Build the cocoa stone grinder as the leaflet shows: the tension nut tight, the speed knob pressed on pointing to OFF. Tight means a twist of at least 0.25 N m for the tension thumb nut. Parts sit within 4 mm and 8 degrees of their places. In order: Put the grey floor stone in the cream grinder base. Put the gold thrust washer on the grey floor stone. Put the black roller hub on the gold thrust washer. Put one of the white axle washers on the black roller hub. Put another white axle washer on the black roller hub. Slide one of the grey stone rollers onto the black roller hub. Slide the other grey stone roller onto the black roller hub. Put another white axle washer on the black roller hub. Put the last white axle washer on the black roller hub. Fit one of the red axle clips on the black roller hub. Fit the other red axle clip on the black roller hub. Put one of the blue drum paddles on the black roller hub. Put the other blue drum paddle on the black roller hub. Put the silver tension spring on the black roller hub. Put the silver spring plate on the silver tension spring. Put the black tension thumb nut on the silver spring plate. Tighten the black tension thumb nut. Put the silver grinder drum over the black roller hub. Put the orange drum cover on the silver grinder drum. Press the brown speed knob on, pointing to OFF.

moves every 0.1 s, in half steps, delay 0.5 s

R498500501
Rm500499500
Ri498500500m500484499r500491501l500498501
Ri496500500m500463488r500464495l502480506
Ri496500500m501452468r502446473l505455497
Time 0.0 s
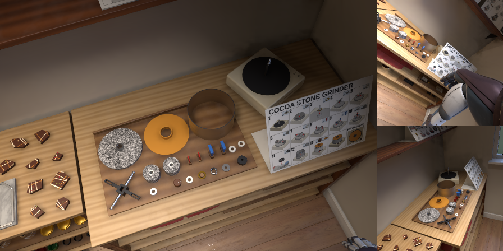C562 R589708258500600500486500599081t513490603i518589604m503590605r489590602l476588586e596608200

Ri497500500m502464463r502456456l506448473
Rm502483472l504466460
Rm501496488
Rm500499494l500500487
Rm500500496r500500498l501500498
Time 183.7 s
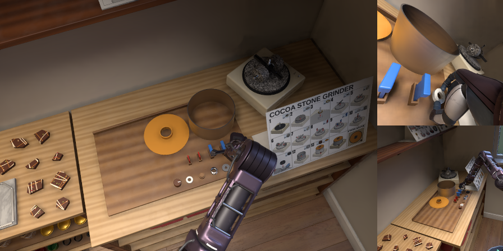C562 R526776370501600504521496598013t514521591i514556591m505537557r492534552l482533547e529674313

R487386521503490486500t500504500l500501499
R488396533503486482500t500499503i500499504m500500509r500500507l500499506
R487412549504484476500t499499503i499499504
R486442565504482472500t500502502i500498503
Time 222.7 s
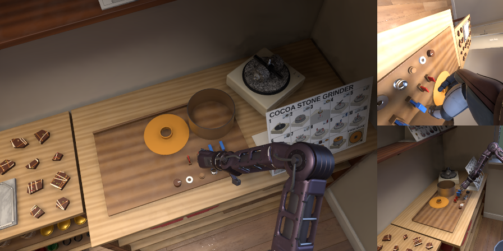C562 R501755351510578562402520491021t513516604i513562605m505537563r491534556l482533550e558666310

R491504492
hold
hold
hold
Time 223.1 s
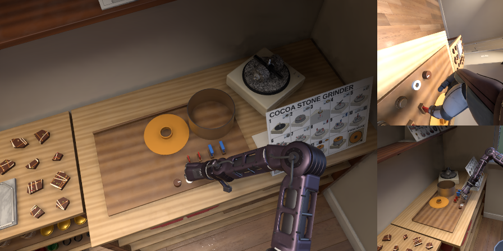C562 R485763340488584553405505470021t513516604i513562605m505537563r491534556l482533550e559677315

R499510498509500503500
R499520498520500508500
R501530497527500510500
R501532496531500511500
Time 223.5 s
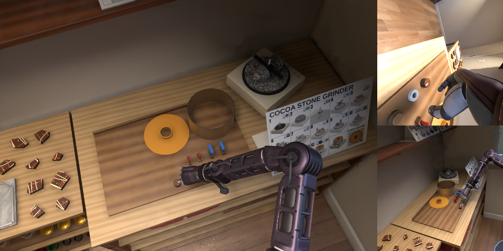C562 R481764337483585550406501466021t513516604i513562605m505537563r491534556l482533550e559681316

R498536494533500512500
R498536492533500512500
R498536494533500512500
R498534494533500512500
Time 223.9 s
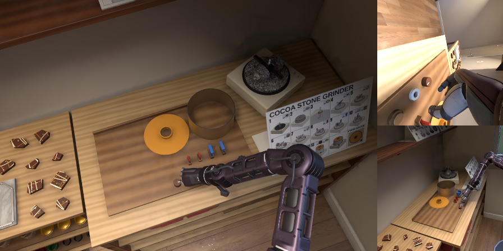C562 R481767338479580557406500466021t513516604i513562605m505537563r491534556l482533550e562687317

R499536496527500510500
R499536496520500508500
R499530496512500504500
R499520498
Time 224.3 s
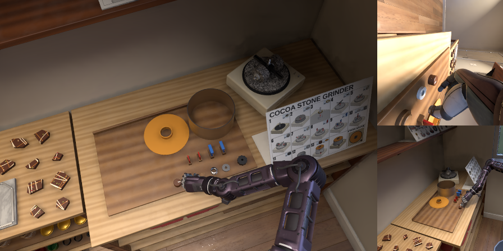C562 R481773337474565571406500466021t513516604i513562605m505537563r491534556l482533550e569705315

hold
hold
hold
Rt500506500i499495500
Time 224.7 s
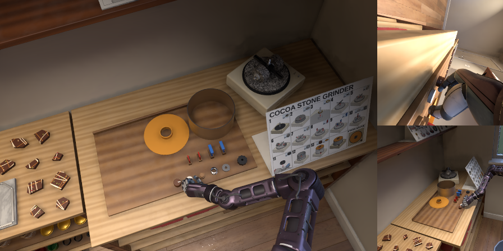C562 R481779337470549582406499466021t513516604i513562605m505537563r491534556l482533550e573721311

hold
Ri500495500
Rt500504500i500494500
Rt501503499i501495499
R497494499t501509498i501490498m500500498r500500498l500500499
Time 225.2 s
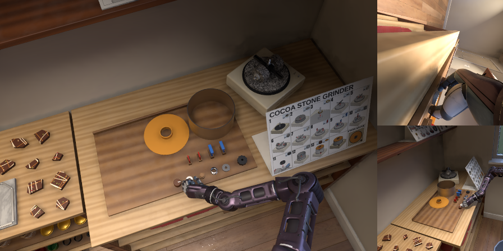C562 R481782337469546583406499466021t512516604i513562605m505537563r491534556l482533550e573725310

R498484501t502515496i503486496m500500497l500500498
R498468501i502486496r500500497
R498458501t501516496i502485496m500500497l500500498
R497454499t501511497i501489497m500500497r500500498l501500498
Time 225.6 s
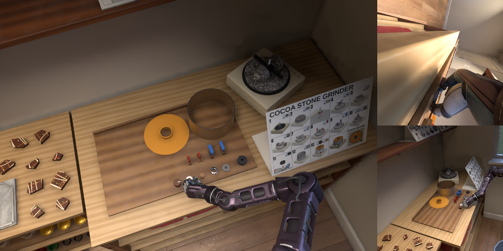C562 R481782337469547583406499466014t512520605i512558606m505537563r491534556l482533550e573725310

R497466499t501507499i501494499r500500498
R498482501m500500497r500500498l500500498
Rr500500498l500500498
Ri500493498m500500498r500501498
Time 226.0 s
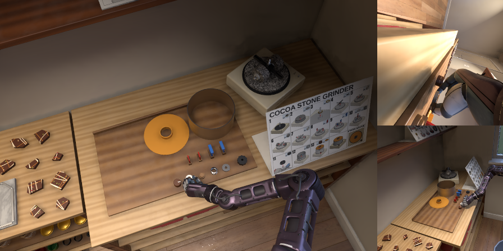C562 R481778337469547583406499466012t513522604i513556605m505537560r491534553l482533548e573722311

hold
R499494498
R501466502
R504438505496502501500
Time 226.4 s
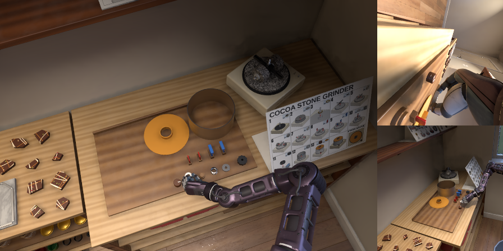C562 R481772338469547583406499466013t513521605i513557606m505537556r492534551l482533546e572714314

R514428517485508507500t500508498i501492498r500501499l500501500
R528432529475516513500m500501500
R542440539471520516500t500510498i501491498m500501499l500501499
R547448539470522516500t501511497i502489497r500501499
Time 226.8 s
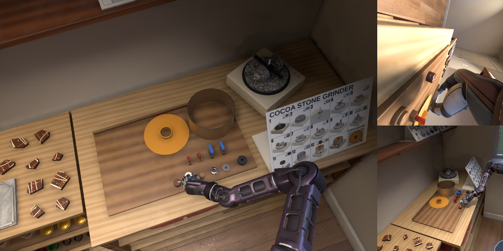C562 R481771338469547583406499466013t513521605i512557605m505537555r492535549l482533545e571713314

R547454539468522517500t501513497i502488497m500500498
R545454540468522517500t501514496i502486496r500501499e528454470
R545454540470522516500t500509498i501491498m500500499r500500499l500501499
R542456539470522516500t500507498i501493498
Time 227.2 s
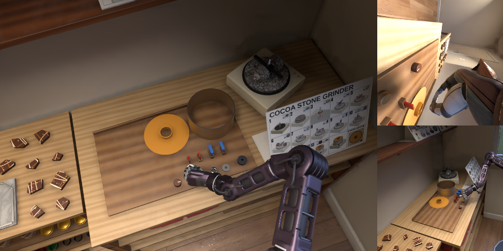C562 R485758342472555579404490473013t513521605i512557605m505537555r492535549l482534544e564687316

R542456539468522517500m500500501r500499500l500500501
R543454541468522517500
R543454541470522516500i501493499m500500502r500500501
R543456541470520516500
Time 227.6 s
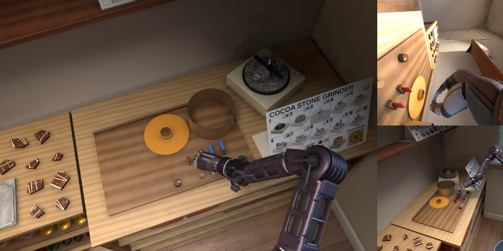C562 R495749351476569569404475491012t513522604i512556605m505537553r492536548l482535544e569674310

R543456541470520516500
R543456541468520517500
R543456543469522514500
R544456544469522514500
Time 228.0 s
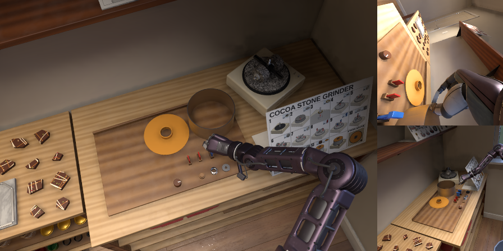C562 R503741358477579557407465510013t512521604i513557605m505537553r492535548l482535544e578672304

R545454542470520516500
R545456540470520516500e505520503
R537464534475518513500e498514507
R527474525480514511500e494506508
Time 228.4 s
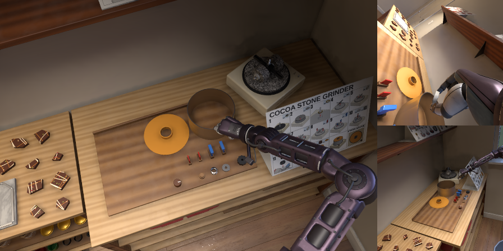C562 R512733366474587542414460532013t512522604i513557606m505537555r492536548l482535544e588678299

R514484512489508506500
hold
hold
R497498499
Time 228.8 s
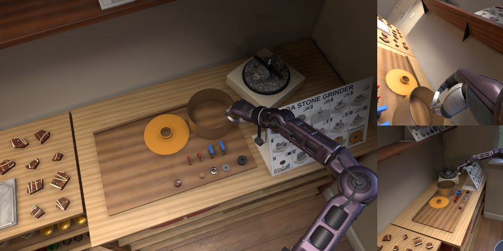C562 R522723376469592523426461555013t512522604i513557606m505537555r492536548l482535544e590682299

hold
R497500499t502507499
R497500499
hold
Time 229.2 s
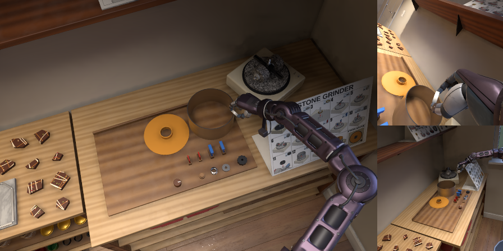C562 R525720378467592518430463561013t512522604i513557606m505537555r492536548l482535544e590682300

hold
R496500499
hold
hold
hold
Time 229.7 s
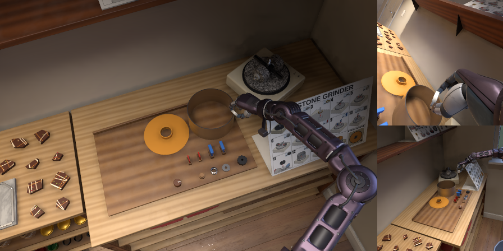C562 R525720378467593519430463561013t513522604i513557606m505537555r492536548l482535544e590682300

Rt499507498
Re494486500
Re487470500
R499498498500500500500e481462500
Re481466500
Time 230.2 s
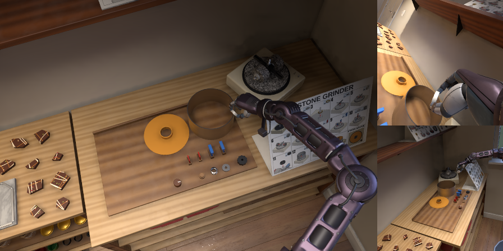C562 R525721378467593519430463561013t513522604i513557606m505537555r492536548l482535544e589682300

Re480468502
Re478468503
Re478472503
Re476474504
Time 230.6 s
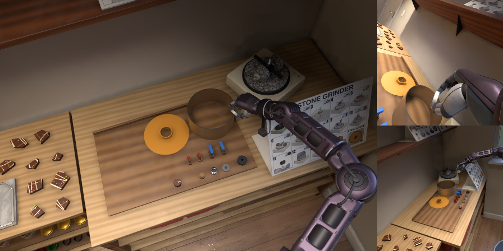C562 R525721378467593519430463561013t512522604i513557606m505537555r492536548l482535544e588679300

Re473472502
Rt501506499i501492498e470472504
Re470474504
hold
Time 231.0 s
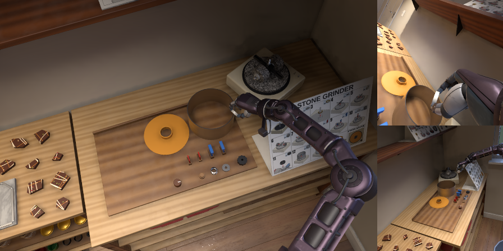C562 R525721378467593518430463561013t512522604i513557606m505537555r492536548l482535544e584671299

hold
hold
hold
B499497501
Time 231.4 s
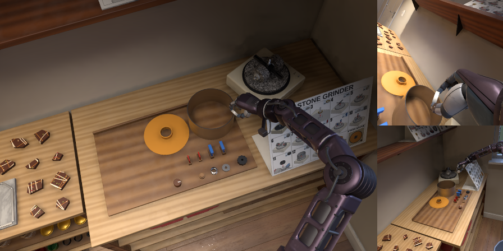C562 R525721378467593518430463561013t512522604i513557606m505537555r492536548l482535544e579665299

B496491502
B492484504
B489477506
B487470508
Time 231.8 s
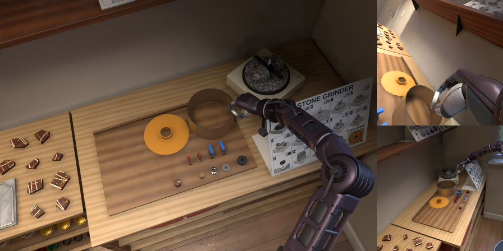C562 R525721378467592519430463561013t512521604i513556605m505537555r492536548l482535544e577663300

B484465509
B482460510
B480454512
B478450513
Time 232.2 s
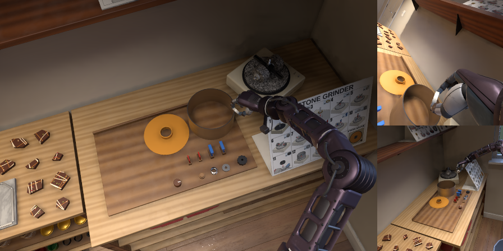C562 R526720381467593518430463561013t512521604i513556605m505537555r492536548l482535544e579663302

B476447514
B475444514
Rt502508498i501494498 B474443515
B474442515
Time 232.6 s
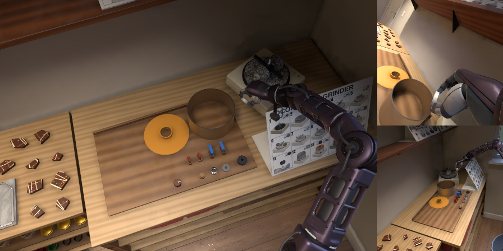C562 R536720392466592517428463558013t512521604i513556605m505537555r492536548l482535544e589663314

B474441515
B475442515
Rt500506499i501493499 B476445515
R495498497 B476447514
